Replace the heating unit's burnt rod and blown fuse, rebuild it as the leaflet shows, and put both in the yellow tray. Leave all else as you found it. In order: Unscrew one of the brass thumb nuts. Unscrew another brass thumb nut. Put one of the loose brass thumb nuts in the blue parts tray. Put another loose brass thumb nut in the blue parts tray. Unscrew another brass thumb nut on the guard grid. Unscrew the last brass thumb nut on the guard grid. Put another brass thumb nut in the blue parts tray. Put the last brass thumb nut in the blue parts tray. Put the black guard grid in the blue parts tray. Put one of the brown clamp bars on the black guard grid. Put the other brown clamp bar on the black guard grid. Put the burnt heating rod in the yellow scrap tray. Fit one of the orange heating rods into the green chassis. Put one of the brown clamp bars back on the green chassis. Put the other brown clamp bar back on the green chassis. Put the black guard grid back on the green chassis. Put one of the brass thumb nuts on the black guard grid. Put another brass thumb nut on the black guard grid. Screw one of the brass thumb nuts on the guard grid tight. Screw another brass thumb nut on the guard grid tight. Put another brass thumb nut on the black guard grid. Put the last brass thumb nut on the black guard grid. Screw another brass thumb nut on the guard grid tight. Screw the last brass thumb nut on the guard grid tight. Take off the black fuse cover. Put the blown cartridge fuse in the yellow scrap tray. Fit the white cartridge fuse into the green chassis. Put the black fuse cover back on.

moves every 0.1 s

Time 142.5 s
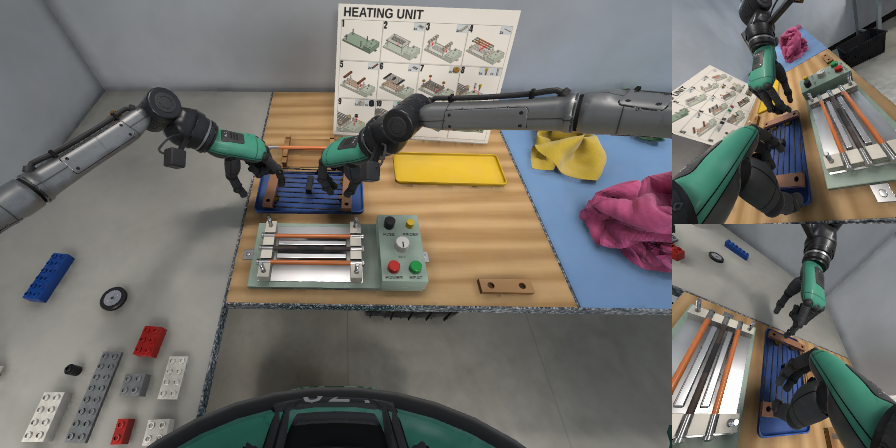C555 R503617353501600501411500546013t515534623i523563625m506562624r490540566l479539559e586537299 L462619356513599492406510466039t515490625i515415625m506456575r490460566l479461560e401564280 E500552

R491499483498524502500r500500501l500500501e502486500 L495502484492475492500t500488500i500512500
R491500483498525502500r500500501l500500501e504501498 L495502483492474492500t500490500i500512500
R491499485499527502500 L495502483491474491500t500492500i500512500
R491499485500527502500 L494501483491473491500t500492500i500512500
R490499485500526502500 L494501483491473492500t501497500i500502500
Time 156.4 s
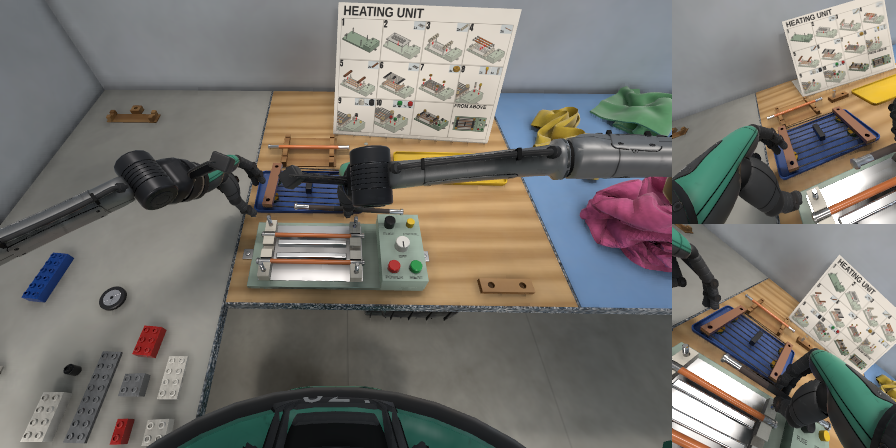C555 R508616342496600501503499600003t515536623i523553626m507555625r490543556l478542551e590543297 L461618352537593505500505400059t515487625i523413625m506413625r490460566l479461559e387565261 E500552

R543500530e523491488 L524498549505498515500i500512500m500512500
R543500531500501498500e519491489 L524498548505498515500t500491500i500512500m500512500
R542500530e516493490 L523498547505499515500t500499500i500512500m500512500
R542500530500501498500e514495491 L523499547505499514500t500498500i500505500m500505500
R543500530e512495492 L523501546505498513500t500497500i500505500m500505500
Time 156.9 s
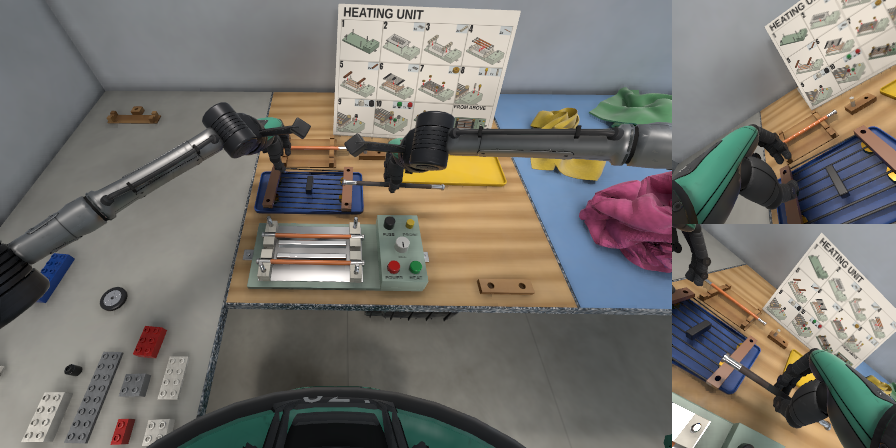C555 R532616359500600500504500600003t515536623i523553626m507555625r490543556l478542551e599540291 L472618379510599513500513401030t515476625i523432625m506431625r490460566l479461559e411571283 E500552

R543498530501500498500 L520505543504499510500t501496499i500501499m500501499
R543497529501501498500 L516509540503499506500t500499500i500502500m500502500
R542497529500501498500 L512513536t500498500i500501500m500501500
R542498529500501498500 L510514532501500501500t500494499i500503500m500503500r500500498l500500499
R542499529501501498500e500498500 L508512526t500499500i500501500m500501500r500501500l500500501
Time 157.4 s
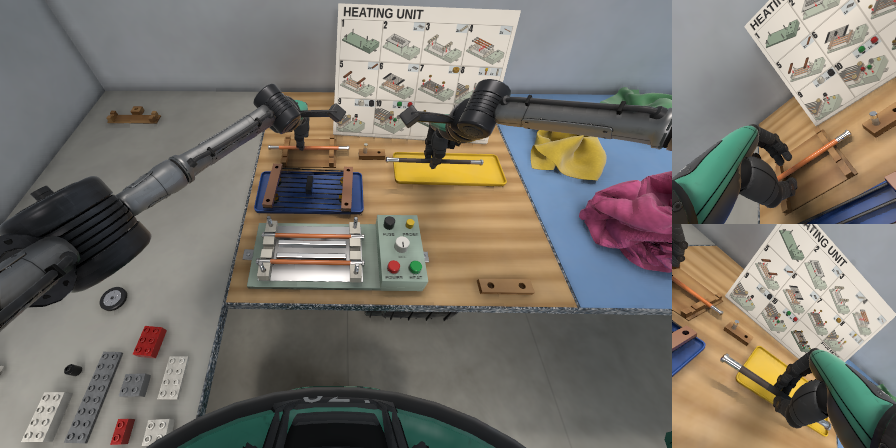C555 R555616375503600500506500600003t515536623i523553626m507555625r490543556l478542551e603538289 L480623400500599515500515401022t515471624i523434625m506433625r490460566l479461559e436567296 E500552

R540503526e498499502 L507508520t500502500r500500501l500500501
R532515520501500499500 L504504510r500500501
R522527514t502517494m498491495
R511533508500500499500 L498500501
R502533503
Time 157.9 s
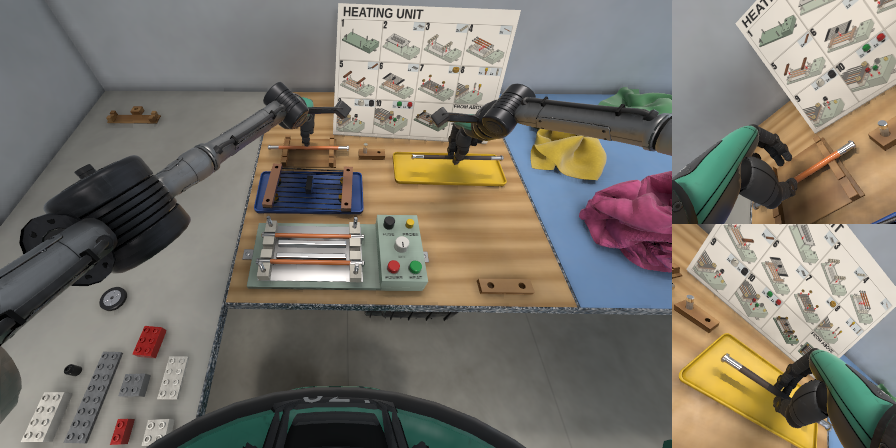C555 R571626385505600500506500600003t515536623i523553626m506554624r490543556l478542551e599543291 L482626405500599516500516401024t515473624i523434625m506434625r490460566l479461560e446563298 E500552

R499526500
R500516499m500493497 L500500499
R500510500
R500508499
hold
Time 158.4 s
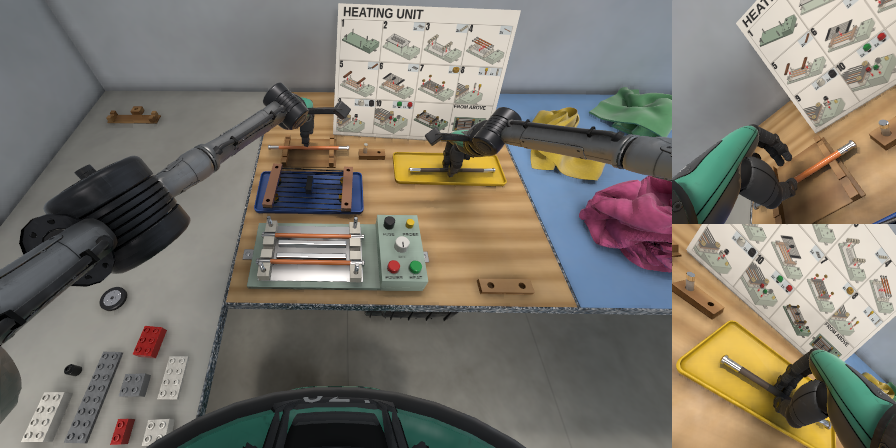C555 R571635386505600501506499600003t514535623i523552625m506555625r490543556l478542551e595548292 L482626405500599516500516401024t515473624i523434625m506434625r490460566l479461560e446563298 E500552

hold
hold
Rt502513496i499493497m500494497
Rt501505499i500498499m500498499
R499503499t500499500i500501500m500501500
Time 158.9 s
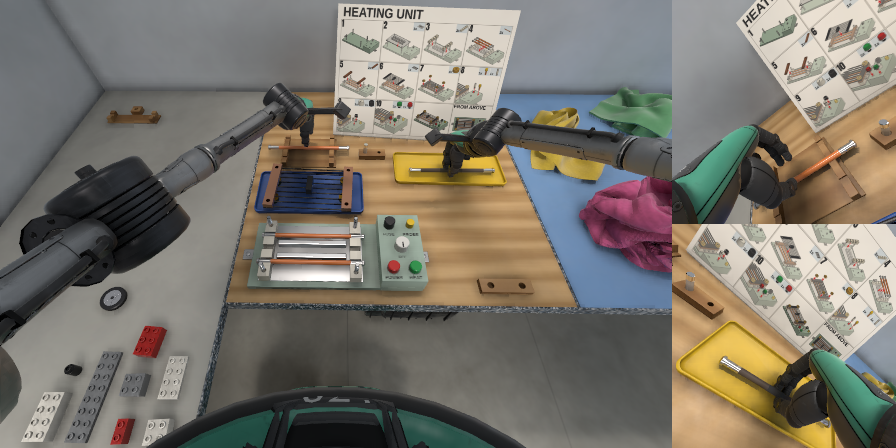C555 R571635386505600501506499600004t514535624i523552625m506555625r490543556l478542551e596548292 L482626405500599516500516401024t515473624i523434625m506434625r490460566l479461560e446563298 E500552

Ri500502500
Rt500499500i500503501m500502500
Rt501498500i500504501m500502500
Rt501494500i500509501m500507500r500499501l500499501
Rt501492500i501516500m500508500r500500503l501498504
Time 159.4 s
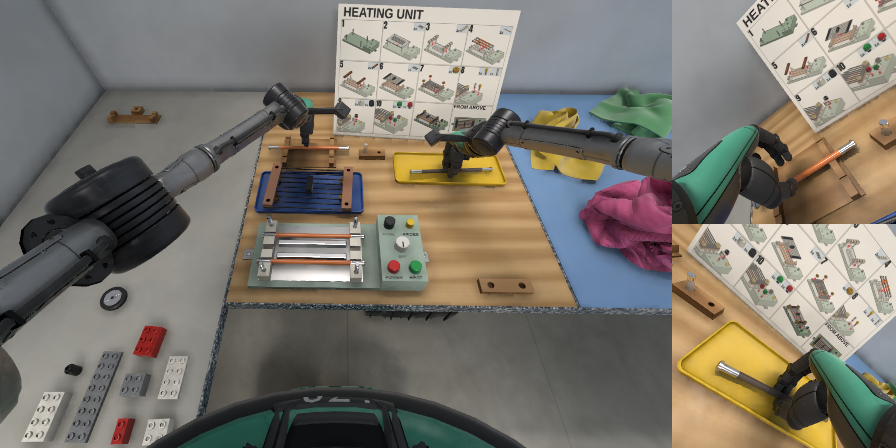C555 R571635386505600501506499600010t514531624i522554625m506559625r490543556l478542551e595548292 L482626405500599516500516401024t515473624i523434625m506434625r490460566l479461560e446563298 E500552

Rt502491500i501517500r500499504l500499503
Rt501493501i501515500r500499503l501498505
Rt501494501i501510500r500497504l500500503
Rt501501501i500504501m500499500r500498506l501499505
R500501499t502517496i499492499m500492497r500499503l501500502
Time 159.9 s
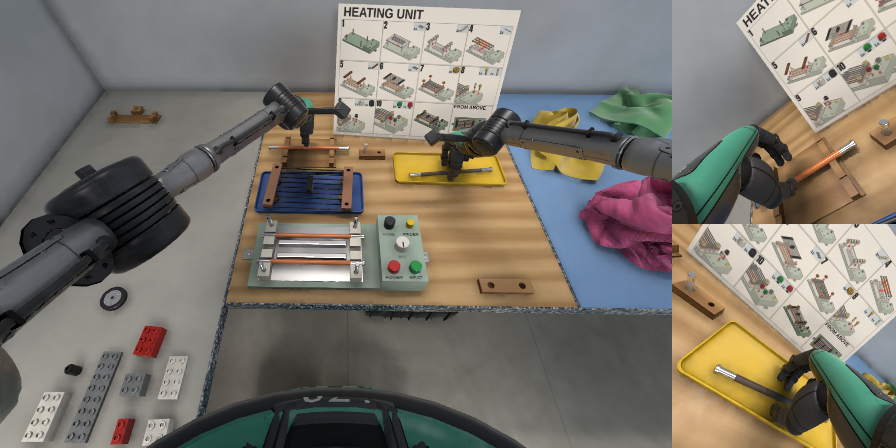C555 R571635386505600501506499600029t515525624i524572624m506565625r490540563l478540557e595548292 L482626405500599516500516401024t515473624i523434625m506434625r490460566l479461560e446563298 E500552

R500492499t504535487i498481496m499484493r500501499l501500499
R501481499t506547474i497473491m499478488r500500497e508487498
R500467499t504530483i498482494m499485492r500500497l501500498e512480496
R497460495500498500500t497476509i501507503m501515506r500500502l500500502e516479492 L500499500
R490463482500491500500t498474510r500501504l500500502e522480486
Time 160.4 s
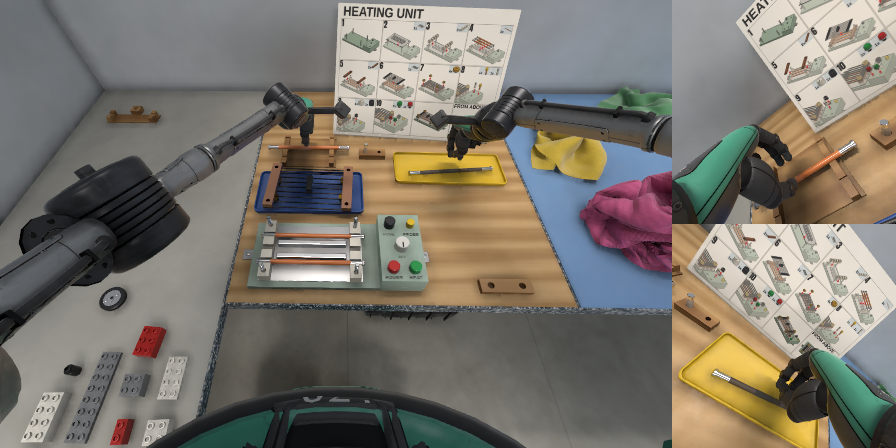C555 R570622384505600501505499600000t517553616i522560623m504547617r490540562l479540557e601541290 L482626405500599516500516401024t515473624i523434625m506434625r490460566l479461560e446563298 E500552

R483473468499482501500m502518508
R479485458498476501500m502506502r500500502l500500501
R477494453499472501500
R475498451499471502500l500499501
R474498451498471502500e516493480
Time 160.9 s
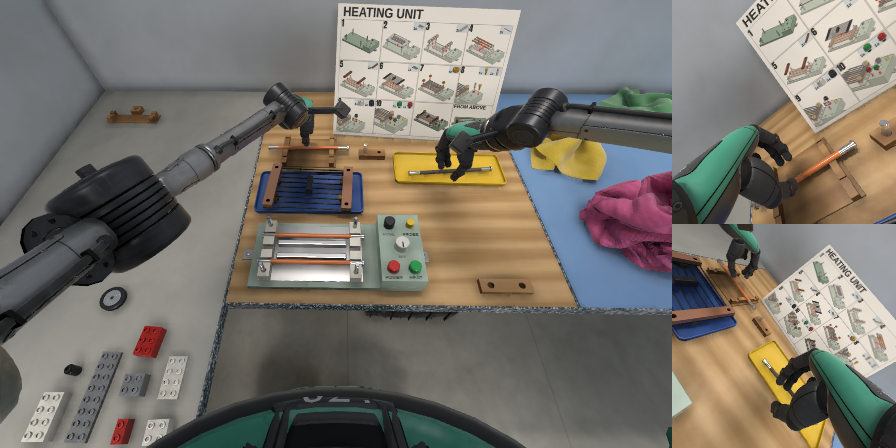C555 R561615365504600502467499594022t515528625i523565625m506565625r490540566l478540559e614536277 L482626405500599516500516401024t515473624i523434625m506434625r490460566l479461560e446563298 E500552

R474498451498471502500
R474498451498471502500
R475497454498472502500
R478497459499475501500
R482498469499481501500
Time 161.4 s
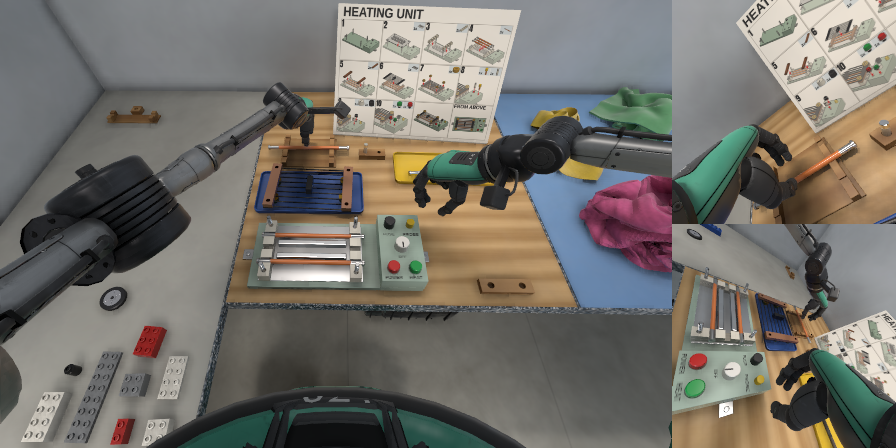C555 R547613338500600502421499562022t515528625i523566625m507565625r490540566l478539559e620534269 L482626405500599516500516401024t515473624i523434625m506434625r490460566l479461560e446563298 E500552

R487499479498487501500
R493500489499493501500
hold
hold
hold
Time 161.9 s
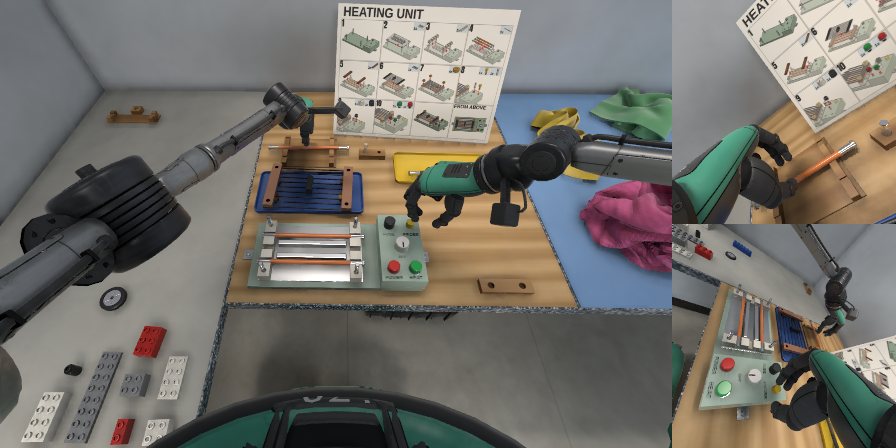C555 R543613332499600501414499552022t515528625i523566625m507565625r490540566l478539559e620534268 L482626405500599516500516401024t515473624i523434625m506434625r490460566l479461560e446563298 E500552

L500506498
L500513498501501500500
L500515499
L500513500
L501510499
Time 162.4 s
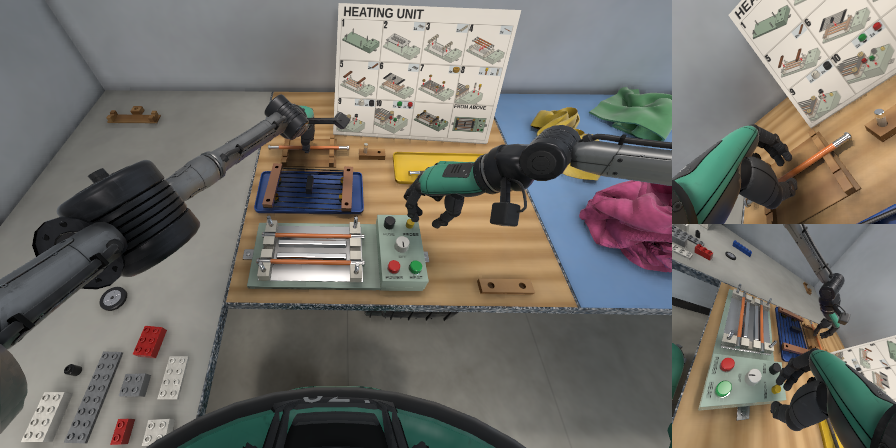C555 R543613333499600501414499552022t515528625i523566625m507565625r490540566l478539559e620534268 L482631405500599517499517401024t515473624i523434625m506434625r490460566l479461560e449564298 E500552

L500508499
L500505499
hold
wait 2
Lt500495500i500504500m500505500
hold
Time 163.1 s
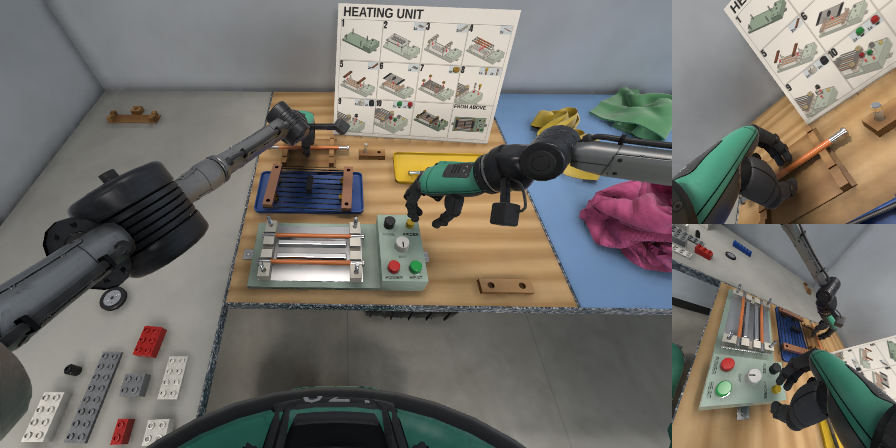C555 R543613333499600501414499552022t515528625i523566625m507565625r490540566l478539559e620534268 L482634405500599517499517401022t515472624i523435625m506435625r490460566l479461560e451564297 E500552

Li500505500m500505500
Lt500496500i500505500m500505500
Lt500496500i500505500m500505500
Li500505500m500505500
Lt500496500i500501500m500501500
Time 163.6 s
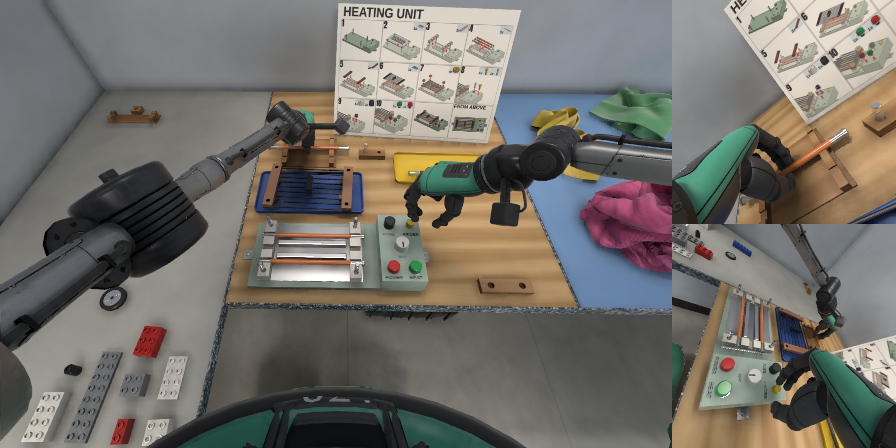C555 R543613333499600501414499552022t515528625i523566625m507565625r490540566l478539559e620534268 L482634405500599517499517401008t515465624i524442626m507442626r490460566l479461560e451564297 E500552

L500500500t500496500i500499499m500499499
Lt500496500
Lt501494498i499506499m499505498r500500499l500500499
Lt501487495i498511498m499510497r500500497l500500497
Lt502481492i498514496m499513495
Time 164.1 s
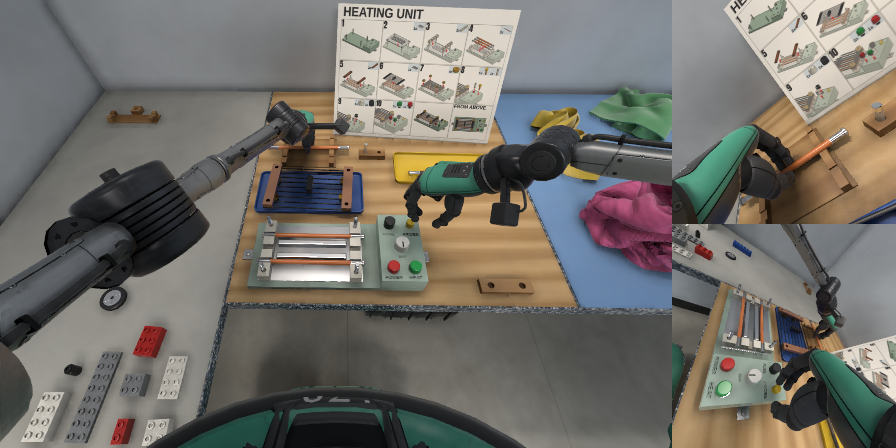C555 R543613333499600501414499552022t515528625i523566625m507565625r490540566l478539559e620534268 L482634405500599517499517401005t515463624i523443626m506443625r490460565l479461559e451564298 E500552

Lr500500497l501500497
Lt502480492r500500497l501499498
Lr500500497l501499498
Lr500500497l500500498
L500498499r500500497l500500498
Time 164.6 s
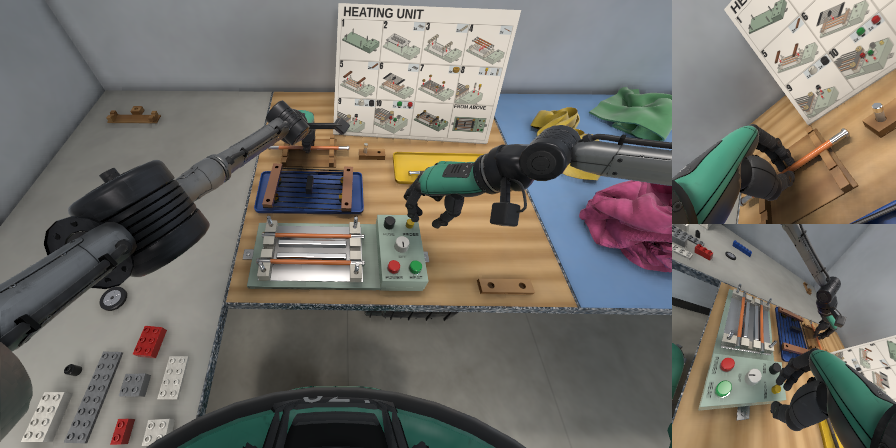C555 R543613333499600501414499552022t515528625i523566625m507565625r490540566l478539559e620534268 L482633405500599517499517401003t515462624i524444626m506444625r490460560l479460554e451564298 E500552

L500495499
L500489500r500499497l500499498
L499482500
L499478499
L499476499m500510496r500499499l500499499e482496502
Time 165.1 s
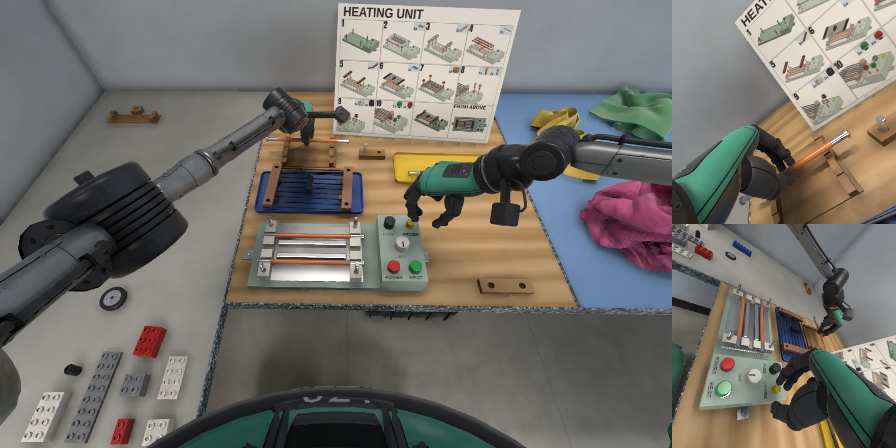C555 R543613333499600501414499552022t515528625i523566625m507565625r490540566l478539559e620534268 L482626405500599517499517401003t515462624i524444626m506444625r490459557l478459552e445565297 E500552

L499477499
L500482500
L500489500r499499499l500500499
L500494500
hold
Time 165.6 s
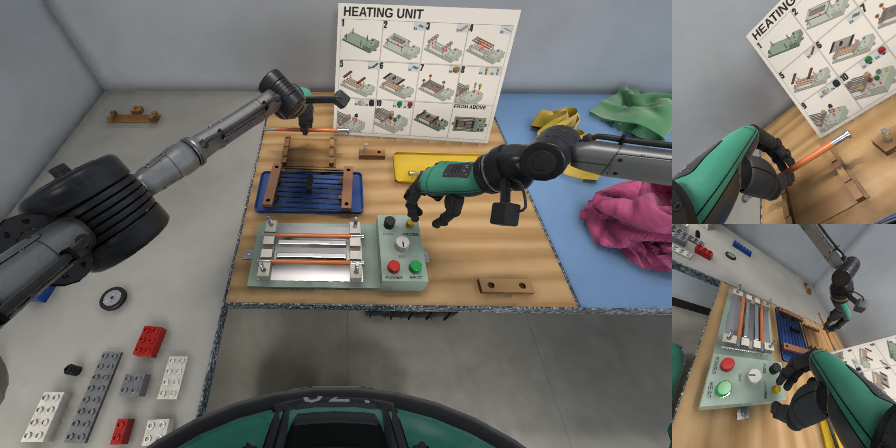C555 R543613333499600501414499552022t515528625i523566625m507565625r490540566l478539559e620534268 L482619405500599517499517401003t515462624i524444626m507444626r490458556l478458551e440563298 E500552

hold
hold
L502500490499500500500
L503500479498499500500
L501500467498499500500
L500499459497499499500
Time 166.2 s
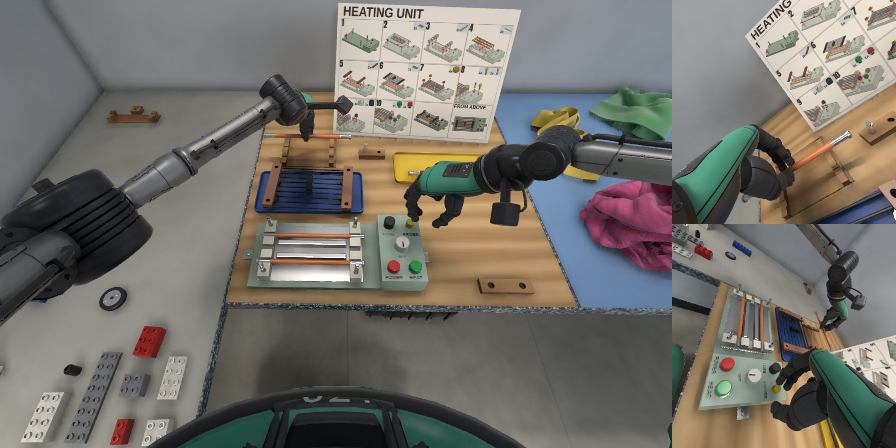C555 R543613332499600501414499552022t515528625i523566625m507565625r490540566l478539559e620534268 L483619396500599515500515401003t515462624i524444626m507444626r490458556l478458551e433567295 E500552

L501500454497499499500e468512484
L503500452496500500500
L503501451495500500500
L502500451496499500500
L502500452496499500500
